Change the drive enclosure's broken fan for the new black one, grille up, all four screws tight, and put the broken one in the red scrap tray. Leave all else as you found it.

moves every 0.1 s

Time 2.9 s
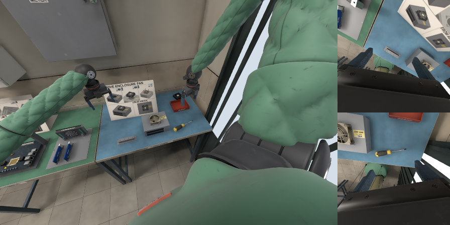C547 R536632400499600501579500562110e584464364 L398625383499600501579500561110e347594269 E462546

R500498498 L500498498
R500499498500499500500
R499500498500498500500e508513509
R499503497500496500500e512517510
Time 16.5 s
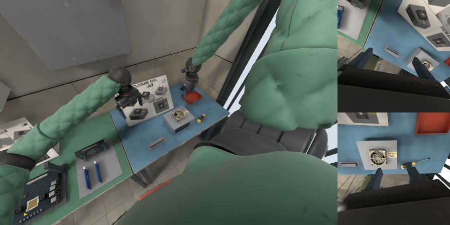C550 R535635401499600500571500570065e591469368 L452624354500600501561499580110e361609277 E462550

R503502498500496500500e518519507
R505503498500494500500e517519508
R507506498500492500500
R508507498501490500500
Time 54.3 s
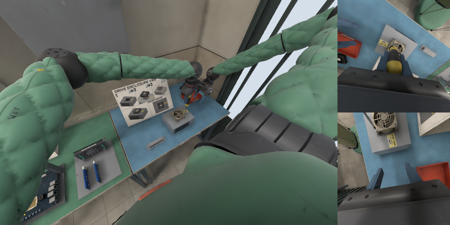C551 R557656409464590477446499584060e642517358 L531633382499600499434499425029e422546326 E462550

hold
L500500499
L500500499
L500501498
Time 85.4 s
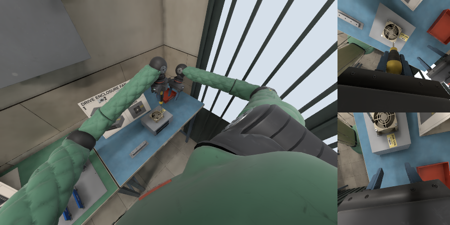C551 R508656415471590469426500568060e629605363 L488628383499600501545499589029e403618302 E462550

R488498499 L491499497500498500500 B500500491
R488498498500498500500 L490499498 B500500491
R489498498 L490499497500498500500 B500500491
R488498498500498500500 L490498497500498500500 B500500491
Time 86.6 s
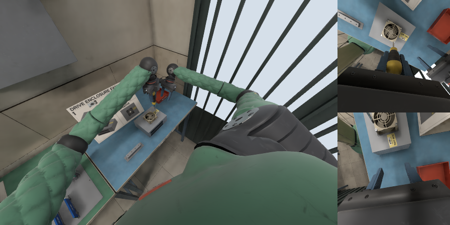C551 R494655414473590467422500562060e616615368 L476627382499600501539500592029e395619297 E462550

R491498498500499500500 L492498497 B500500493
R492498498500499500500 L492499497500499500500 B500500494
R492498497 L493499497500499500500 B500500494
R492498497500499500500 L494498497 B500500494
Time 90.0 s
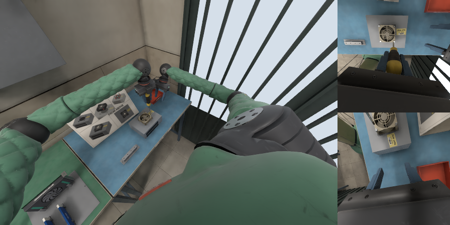C551 R483655413475590465418500558060e606620371 L469628380499600502577500564029e373590298 E462550

L500499498500518500500e501490504
L499499498500518499500
L500499499500517500500
L501500499500517500500
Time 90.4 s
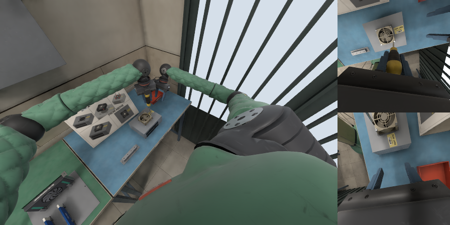C551 R483655413475590465418500558060e606620371 L469629380500600502591499542029e372586298 E462550

L502499499500518500500
L501499499500518500500
L501499499500518500500
R500498498 L500499499500518500500
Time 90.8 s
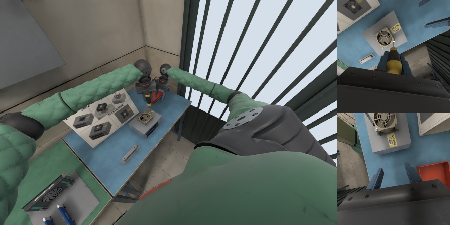C551 R483655413475590465418500558060e606620371 L469629380500600501599500516029e372585299 E462550

L500499498500518500500
L501499498500518500500e503495504
L501499499500517500500
L501499499500515500500
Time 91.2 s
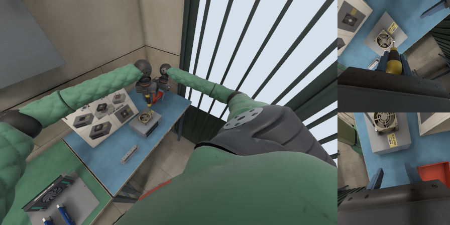C551 R483655413475590465418500558060e606620371 L470630380500600501600500490029e372582300 E462550

L501499499500513500500
L500500499500510500500
L500501499500506500500
L500502497501503500500
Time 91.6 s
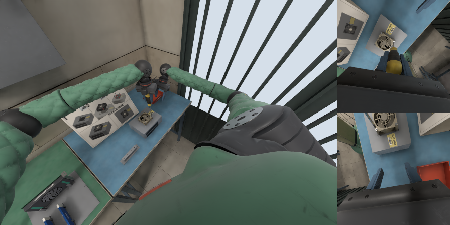C551 R483655413475590465418500558060e606620371 L470630380501600501597500475029e372582300 E462550

L500501496
hold
hold
L500499499
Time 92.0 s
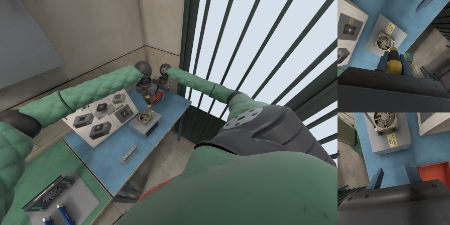C551 R483655413475590465418500558060e606620371 L470631380501600501597500474029e372582299 E462550

hold
hold
hold
L500499498
hold
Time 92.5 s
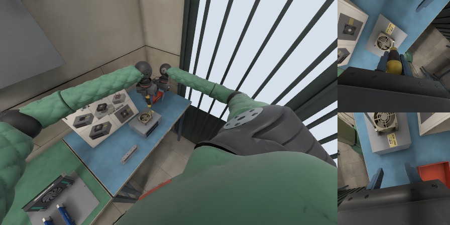C551 R483655413475590465418500558060e606620371 L470632380501600501597500474029e372582299 E462550

L500500498
hold
L500500498
L499500498
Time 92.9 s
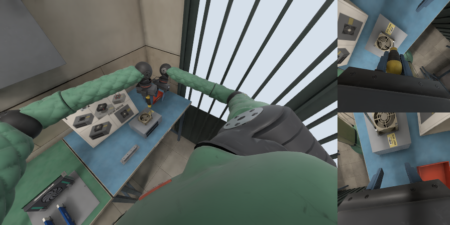C551 R483655413475590465418500558060e606620371 L470632380501600501597500474029e372583299 E462550

L499500498
L500500499
hold
L500500498
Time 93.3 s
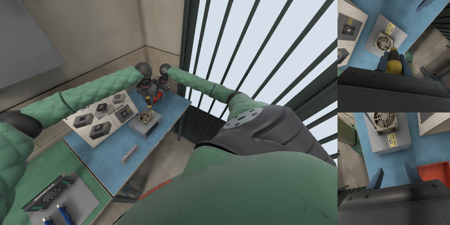C551 R483655413475590465418500558060e606620371 L470633380501600501597500474029e372583299 E462550

L500500498500500500500
hold
L499500499
hold
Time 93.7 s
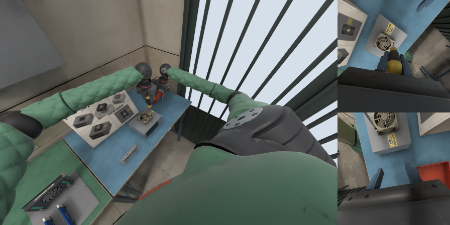C551 R483655413475590465418500558060e606620371 L470633380501600501597499474029e372583299 E462550

hold
L500498499500500500500
hold
L500498498
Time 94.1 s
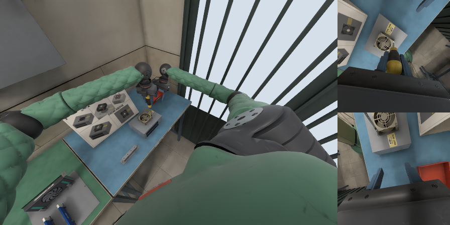C551 R483655413475590465418500558060e606620371 L470633380501600501597499474029e372583299 E462550

hold
hold
L500497498
hold
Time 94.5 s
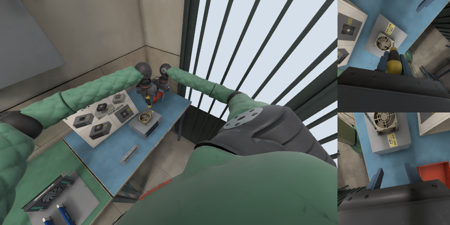C551 R483655413475590465418500558060e606620371 L470633380501600501597499474029e372583299 E462550

L500496498
L500496498
L500496498
hold
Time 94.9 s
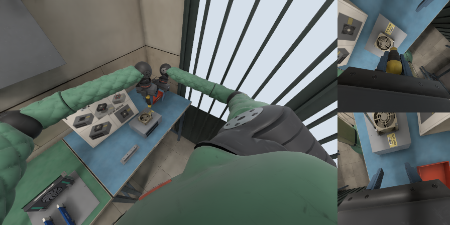C551 R483655413475590465418500558060e606620371 L470632380501600501597499474029e372583299 E462550

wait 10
L499498499
hold
hold
hold
hold
hold
hold
hold
hold
L500496498
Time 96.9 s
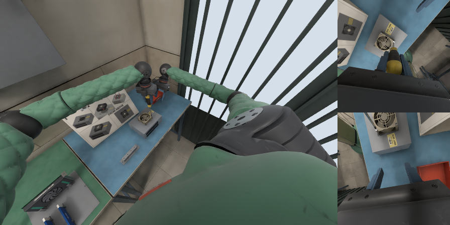C551 R483655413475590465418500558060e606620371 L470632380501600501597499474029e372583299 E462550

L500495498
L500495498
hold
hold
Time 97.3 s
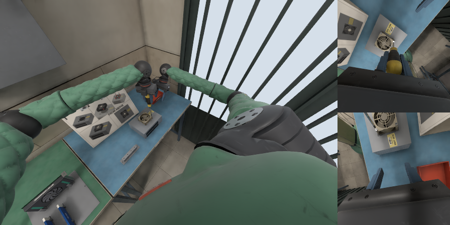C551 R483655413475590465418500558060e606620371 L470631380501600501597499474029e372582299 E462550

hold
hold
L501498499500508501500
L501498499500523501500
L499497498500533500500
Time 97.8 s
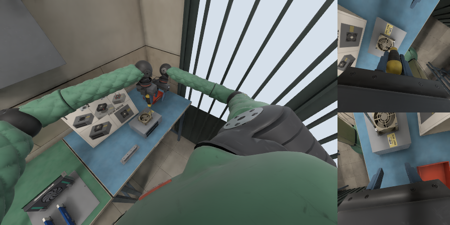C551 R483655413475590465418500558060e606620371 L470631380501600501589500454029e372581300 E462550

L499498498500536500500
L499498498500536500500
L500498499500537500500e503491505
L500498499500537500500
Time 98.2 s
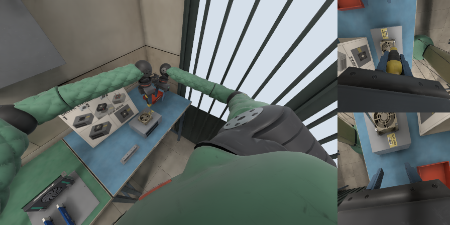C551 R483655413475590465418500558060e606620371 L470630380501600500552500414029e372577300 E462550

L500498499500537500500
L500498498500536500500
L499498497501536500500e503492503
L499498497501536500500
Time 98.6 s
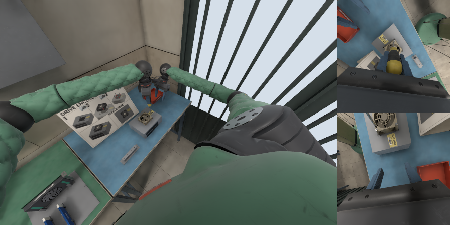C551 R483656413475590465418500558060e606620370 L470631379501600500500500400029e371574300 E462550

L499498499500536500500
L501499498500528501500
L500498499500515500500
L500498499
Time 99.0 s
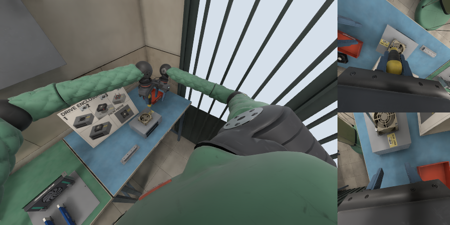C551 R483656413475590465418500558060e606620370 L470631380500600499467499405029e371572301 E462550

L500498499500500500500
hold
hold
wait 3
L501498498
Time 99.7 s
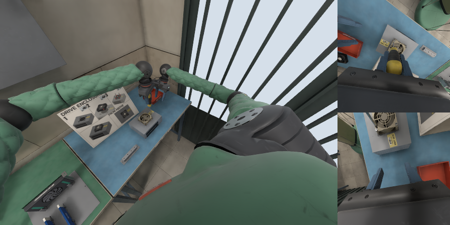C551 R483656413475590465418500558060e606620370 L470631380500600499468499405029e371572301 E462550

hold
hold
hold
hold
hold
hold
hold
hold
L500498499
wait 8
L500499499
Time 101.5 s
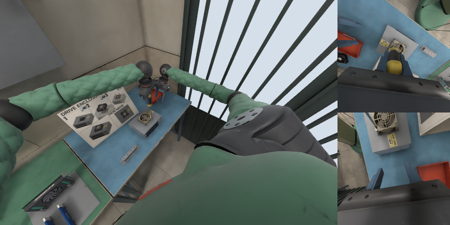C551 R483656413475590465418500558060e606620370 L470631380500600499468499405029e371572301 E462550

L500500499
L500501498
L500501498
L500501498
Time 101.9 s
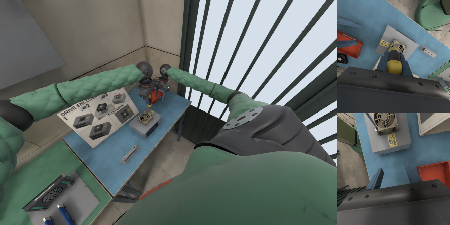C551 R483656413475590465418500558060e606620370 L470632380500600499468499405029e371573301 E462550

L500500498
L500500498
L500501498
L500501498
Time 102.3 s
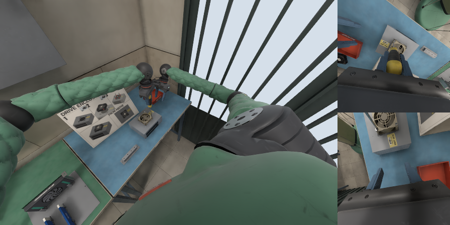C551 R483656413475590465418500558060e606620370 L470634380500600499468499405029e371573301 E462550

L500501498
L500500498
L500500498
L500501498
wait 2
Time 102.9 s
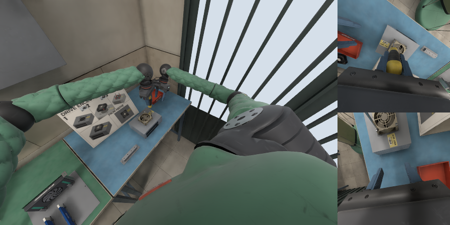C551 R483656413475590465418500558060e606620371 L470634380500600500468500405029e371574301 E462550

hold
L500498499500500500500
hold
hold
hold
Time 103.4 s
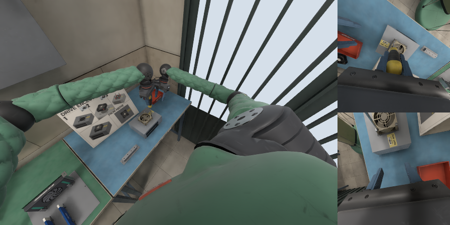C551 R483656413475590465418500558060e606620370 L470634380500600499468499405029e372574301 E462550

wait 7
L500499498
L500500498
L500501498
L500501498500498500500
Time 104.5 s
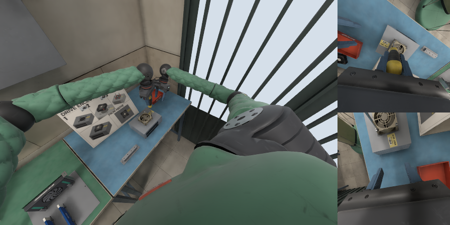C551 R483656413475590465418500558060e606620371 L470634380500600500468500405029e372574301 E462550

L500501498500495500500
L500500498500493500500
L500500498500492500500
L500500498500491500500
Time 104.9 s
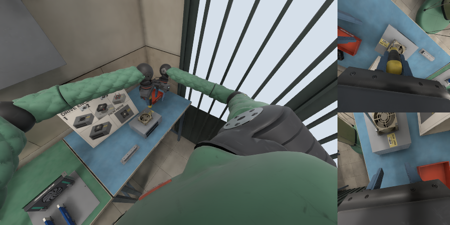C551 R483656413475590465418500558060e606620371 L470634380500600500478500402029e372574301 E462550

L500500498500491500500
L500500498500492500500
L499500498500492499500
L499500499499491499500
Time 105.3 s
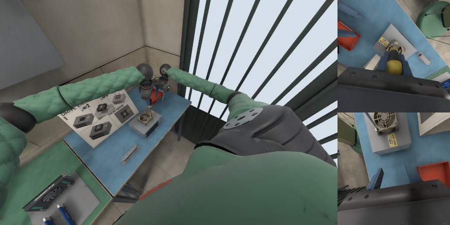C551 R483656413475590465418500558060e606620371 L470634380500600500490500400029e372575301 E462550

L500500499499491500500
L500500497500492500500
L500500498500492500500
L500500497500492500500
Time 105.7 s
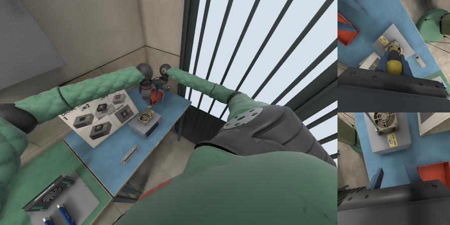C551 R483656413475590465418500558060e606620371 L470634380500600500502500400029e372576301 E462550

L501500497500492500500
L499500499499491499500
L499500498499491499500
L501501497500492500500
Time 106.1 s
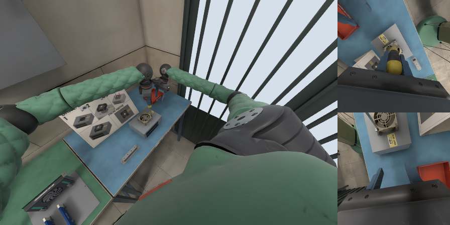C551 R483656413475590465418500558060e606620370 L470634380500600500515500401029e372577301 E462550

L501501497500492500500
L500500498499491499500
L500500498499491499500
L500500498499493499500
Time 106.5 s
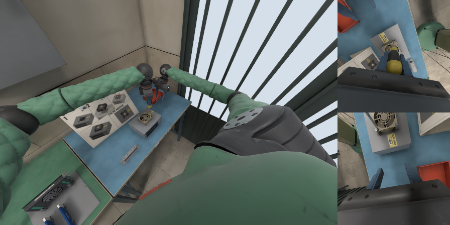C551 R483656413475590465418500558060e606620371 L470634380500600501526501404029e372578301 E462550

L500500498499495499500
L500500498499496499500
hold
L501500496500498500500
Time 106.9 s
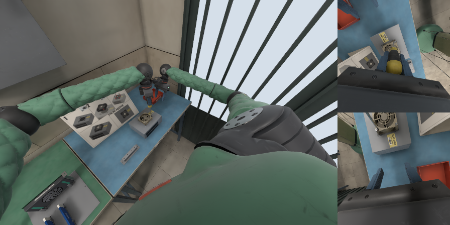C551 R483656413475590465418500558060e606620371 L470634380500600500531500405029e372579301 E462550

L501500496500497500500
L500500498499497499500
L500500499498497499500
L500500498499497499500
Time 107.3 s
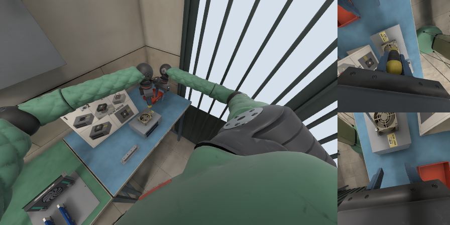C551 R483656413475590465418500558060e606620371 L470634380500600500535501406029e372579301 E462550

L500500498499497499500
L500500498499497499500
L501500498499497500500
L502500497500496500500
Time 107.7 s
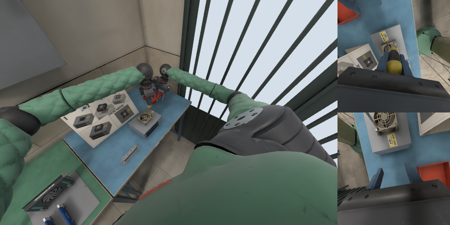C551 R483656413475590465418500558060e606620371 L470634381499600500539500408029e373579301 E462550

L500500497500494499500
L500500498499492499500
L500500498499492499500
L501500497500492499500
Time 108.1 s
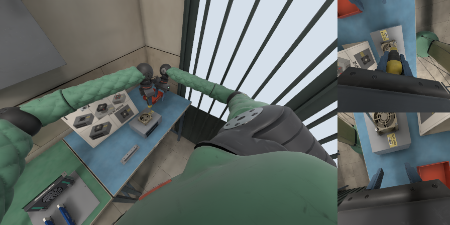C551 R483656413475590465418500558060e606620370 L470634380499600501549501413029e373580301 E462550

L501500497500491499500
L500500498499492499500
L501500498499492499500
L501501498499492499500
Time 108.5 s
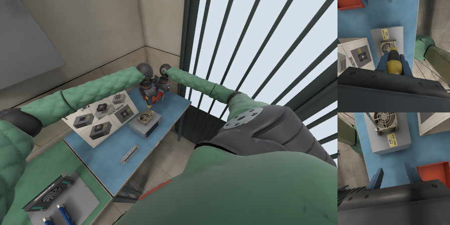C551 R483656413475590465418500558060e606620371 L470634381499600501559501419029e373581300 E462550

L501500498499491499500
L500500498499491498500
L500500497500492498500
L501500496500493499500
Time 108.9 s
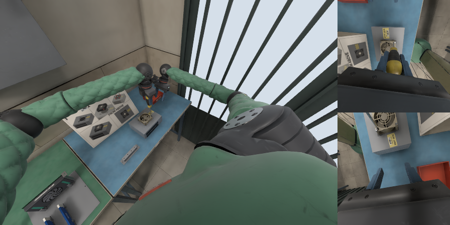C551 R483656413475590465418500558060e606620371 L470634381500600501568501427029e373583300 E462550

L501500498499495499500
L501500498499496499500
L501500498499497499500
L501500498499497499500
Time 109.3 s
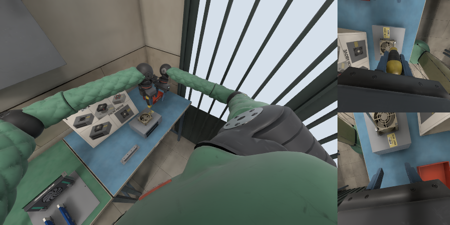C551 R483656413475590465418500558060e606620371 L470634381499600501572501431029e373583300 E462550

L499500498499497498500
L499500498499497498500
L501500497500497499500
L502500497500497500500
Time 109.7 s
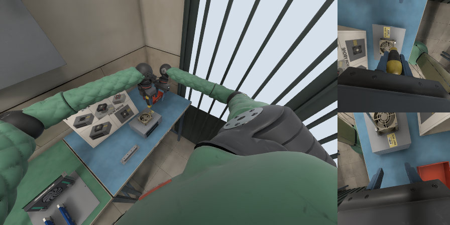C551 R483656413475590465418500558060e606620371 L470634381500600501575501434029e373584300 E462550

L501500498499498499500
L501500498499498499500
L501500498499497499500
L501500497500496499500
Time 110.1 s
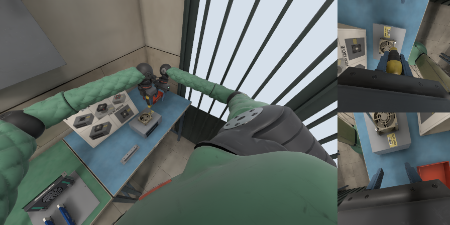C551 R483656413475590465418500558060e606620370 L470634381499600501578501437029e373584300 E462550

L499500497500494498500
L501500498499492499500
L501500498499491499500
L501501498499492499500
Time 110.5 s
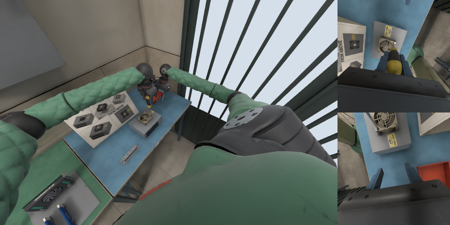C551 R483656413475590465418500558060e606620370 L470634381499600501584501446029e373585300 E462550

L500501498499492498500
L501500497500492499500
L501500497500491499500
L500500499499493499500
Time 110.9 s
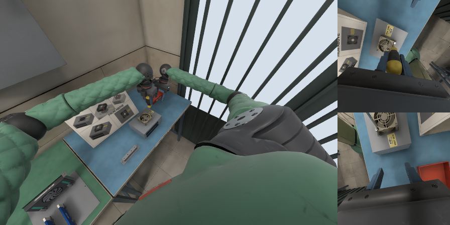C551 R483656413475590465418500558060e606620371 L470634381499600501590501457029e373586299 E462550

L499500499499495498500
L501500498500496499500
L500500498500497499500
L501500498500497499500
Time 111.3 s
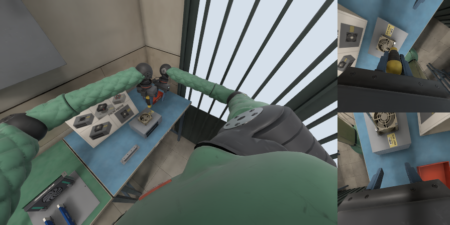C551 R483656413475590465418500558060e606620371 L469634381500600501592501462029e374587299 E462550

L501500498500497499500
L500500498500498499500
L501500499499497499500
L500500499499497499500
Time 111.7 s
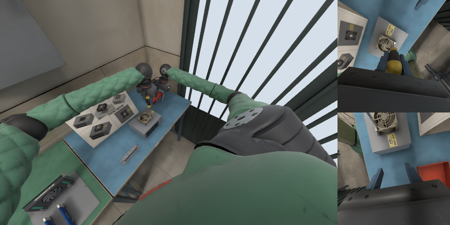C551 R483656413475590465418500558060e606620371 L470634381499600501594501465029e374587299 E462550

L501500498500497499500
L501500498500497499500
L500500498500497499500
L501500498500496499500
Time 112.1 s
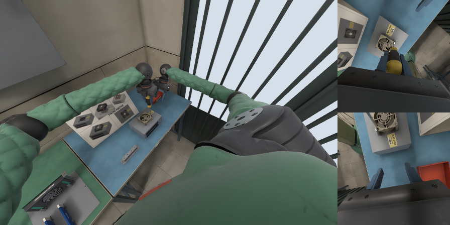C551 R483656413475590465418500558060e606620371 L469634381500600501595500469029e374588299 E462550

L500500498500494499500
L500500498500493499500
L501501498500492499500
L500501497500491499500
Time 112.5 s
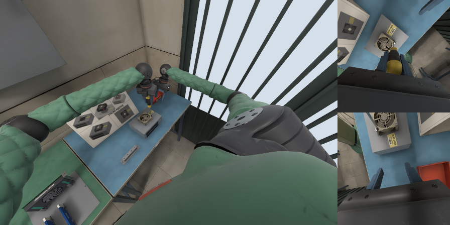C551 R483656413475590465418500558060e606620371 L470634381499600501598501480029e374589299 E462550

L500500497500491499500
L500500497500492499500
L500500499499492499500
L501500499499493499500
